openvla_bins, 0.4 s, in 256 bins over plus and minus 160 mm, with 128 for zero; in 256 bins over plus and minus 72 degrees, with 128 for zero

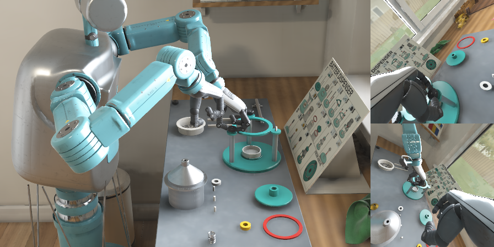R 57 1 1321, 3 89 45, 78 -30 55, 13, tips 17 27 106, 17 67 108, 6 43 74. L 145 24 1594, 3 90 44, -94 -13 32, 11, tips 17 -28 107, 18 -65 108, 6 -43 74. Base. Camera 865, -3 -89 -45

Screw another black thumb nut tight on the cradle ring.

128 128 128 128 128 128 36 128 128 128 128 128 128 128 128 128 129 129 127 130 171 150 0 128 126 127 129 131 126 128 128 126 128 128 128
